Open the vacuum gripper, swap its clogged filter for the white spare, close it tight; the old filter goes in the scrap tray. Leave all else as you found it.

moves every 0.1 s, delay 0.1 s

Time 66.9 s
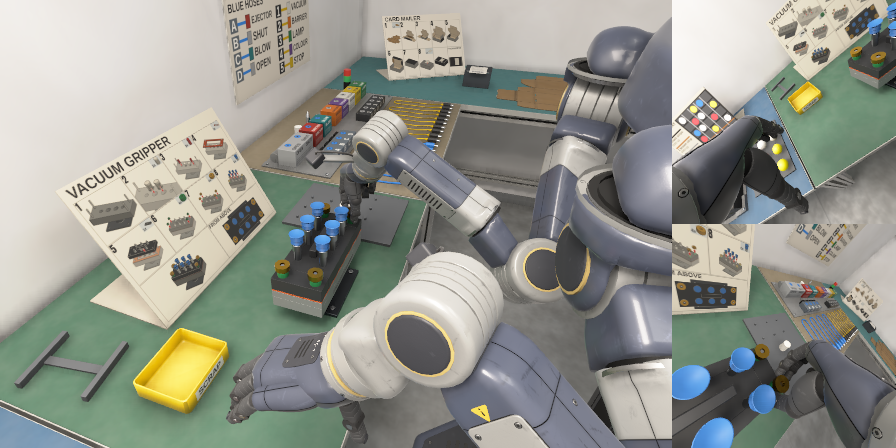C535 R508620432500600501481499598023t515525625i524563625m507564625r490540566l478539559e572604368 L493603312500600500592500461096t515512623i521394624m504394625r487393622l472396602e562593253

R502499500499454500500t501519495i499493497m499490497r500500497l501501497
R502499500500450500500t501515496m500492497
R501498501500449500500t500516495i498491497m500491497r500500497l501500497
R501498500500448501500t500518494i498490497m500490496r500500497l500500498
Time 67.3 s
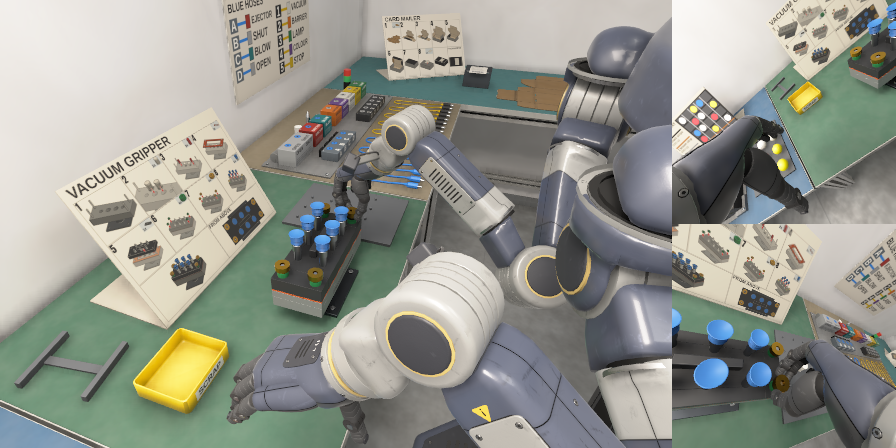C535 R508620431501600500428501569019t516529624i524563625m506562625r490540563l479540557e576609370 L493603312500600500592500461096t515512623i521394624m504394625r487393622l472396602e562593254

R501498500500448501500t500519494l500500498e473498522
R501498500500449501500r500501497l500500498
R501498501499461501500l500501498
R501497501499481501500
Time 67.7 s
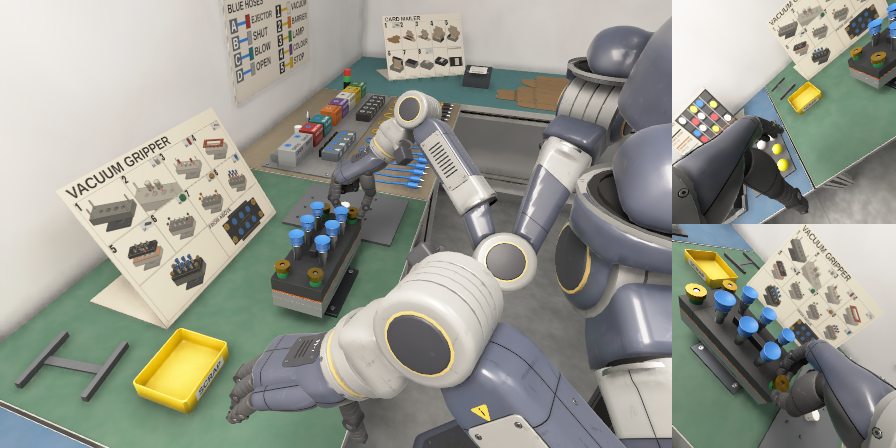C535 R508620431500600501400500498018t516529624i524563625m506562625r490540560l479540554e565610380 L493603312500600500592500461096t515512623i521394624m504394625r487393622l472396602e562593254

Rt499519494r500501497l500501498
R501498500
R501498500500500500500
hold
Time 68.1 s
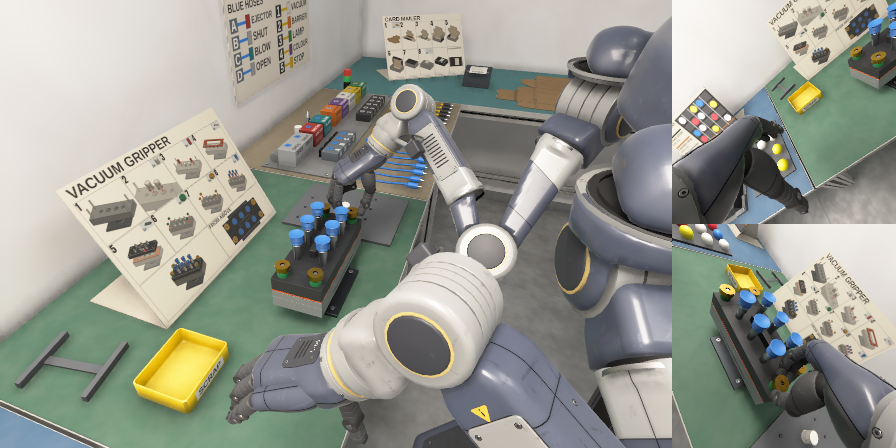C535 R508620432500600500402500481018t516529624i524563625m506561625r490542557l478541552e562609384 L493604312500600500592500461096t515512623i521394624m504394625r487393622l472396602e562593254

Rr500502499l500501499
Rt499510497i499495498m500495498r500501500
Rt500501500i500500501m500499500r500499500l500500501
Rt500499500i500502500m500502500l500499501
Rt500498500i500503500m500503500
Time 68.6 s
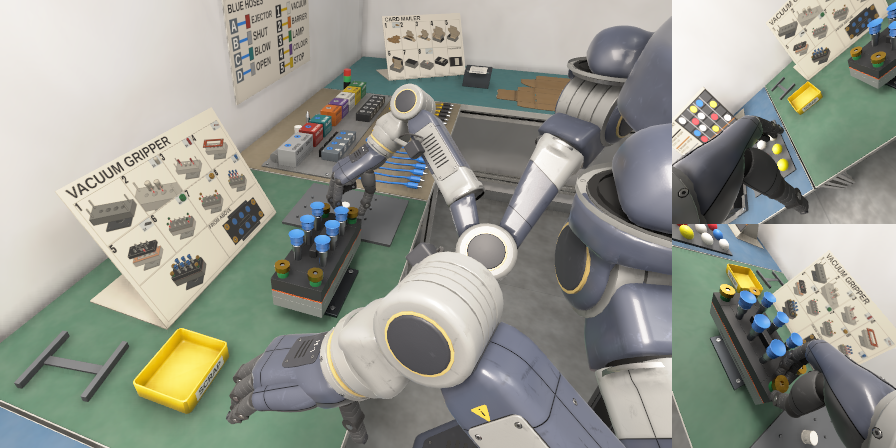C535 R508619431500600500402500481021t516527625i524564626m506562625r490542556l478542551e562609384 L493603312500600500592500461096t515512623i521394624m504394625r487393622l472396602e562593254

Rt500497499i500504499m500504499
Rt500494500i500507500m500508500r500499502l501500501
Rt499495500r500500504l501498503
Rt499498500r500499503l501498505
